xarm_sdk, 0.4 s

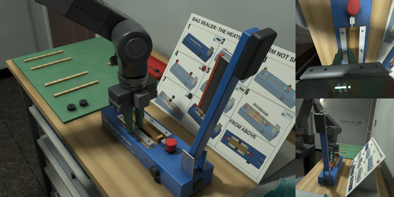R 271 505 76, 0 0 -100, -8 100 0, 19. Base. Camera 816 198 571, -70 45 -55, 53 85 1
arm.set_servo_cartesian([271.0, 505.3, 75.8, 179.8, 0.3, -175.3])
arm.set_gripper_position(149)
base.move(0.0, 0.0, 0.0)

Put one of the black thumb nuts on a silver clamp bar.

arm.set_servo_cartesian([269.1, 504.4, 105.4, 179.9, 0.2, -171.6])
arm.set_gripper_position(265)
